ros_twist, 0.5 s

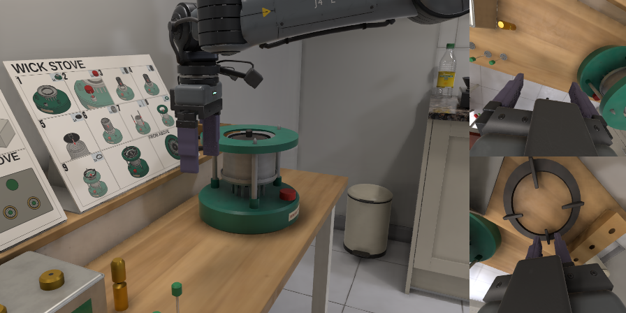R 538 -168 169, 0 0 -100, 77 -63 0, 28. L 242 290 212, 0 0 -100, 24 -97 0, 94. Base. Camera -135 834 400, 48 -83 -27, -87 -50 0

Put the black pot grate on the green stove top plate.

right_twist: {linear: {x: -0.002, y: 0.002, z: -0.052}, angular: {x: 0.00, y: 0.00, z: 0.00}}
right_gripper: {position: 0.028}
left_twist: {linear: {x: 0.000, y: 0.000, z: 0.000}, angular: {x: 0.00, y: 0.00, z: 0.00}}
left_gripper: {position: 0.094}
cmd_vel: {linear: {x: 0.000, y: 0.000}, angular: {z: 0.000}}
